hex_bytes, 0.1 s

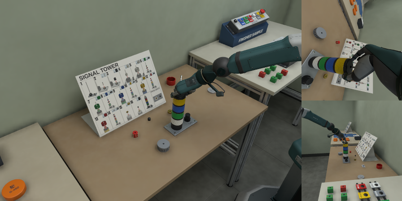R 132 624 862, -16 82 55, -96 0 -27, 33, tips 16 14 124, 15 79 126, 7 45 63. Base. Camera 827, 0 61 80, 100 -1 0

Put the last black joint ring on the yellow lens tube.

8038037EE800800800A3E7F27E58007FE81C7F3800800800800800800
